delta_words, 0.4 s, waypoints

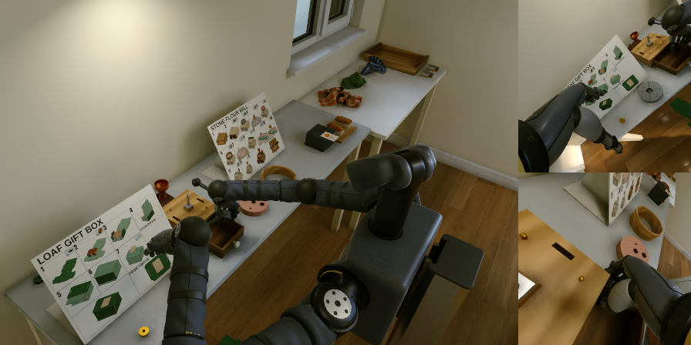R -74 1120 1150, -16 98 -10, 47 17 87, 30, tips 14 25 124, 21 72 124, 4 68 125, -12 67 122, -28 68 109. L -156 818 676, 1 100 0, 71 0 -71, 96, tips 15 12 123, 21 -106 124, 4 -106 125, -13 -107 122, -28 -104 102. Base. Camera 1954, 4 61 79, 100 -7 0

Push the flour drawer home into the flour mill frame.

R up 27 close 1t500499500i500497501m500501500r500502500l500504500 L right 0 B500500500
